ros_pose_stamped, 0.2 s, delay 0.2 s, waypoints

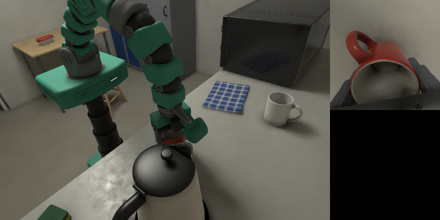R 639 -61 956, 0 -1 -100, 34 94 -1, 78. Camera 974 -391 1438, -58 54 -61, 73 68 -10
pose: {position: {x: 0.6393, y: -0.0606, z: 0.9556}, orientation: {x: -0.172, y: -0.985, z: 0.004, w: 0.001}}
gripper: {position: 0.0782}

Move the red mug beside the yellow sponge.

pose: {position: {x: 0.6294, y: -0.0630, z: 0.9698}, orientation: {x: -0.174, y: -0.985, z: 0.002, w: 0.003}}
gripper: {position: 0.0555}
